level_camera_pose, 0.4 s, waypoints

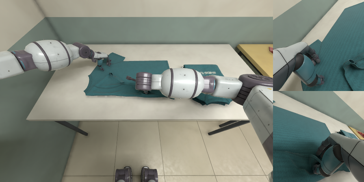R 88 610 427, 2 100 1, 57 -2 82, 38, tips 22 29 153, 30 86 155, 6 87 155. L -265 614 664, 1 100 2, -56 2 -83, 50, tips 21 -23 153, 30 -93 155, 6 -93 154. Base. Head 0 56. Camera 1437, 0 83 56, 100 0 0
R522653357502600501557498582038t500500500i500500500m500500500 L434654416501600502444502417050t500500500i500500500m500500500 B500500500 E500500

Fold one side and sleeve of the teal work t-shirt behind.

R522653357502600501557498582000t502527493i500481495m500490497 L434654416501600502444503417050t501501499 E501500
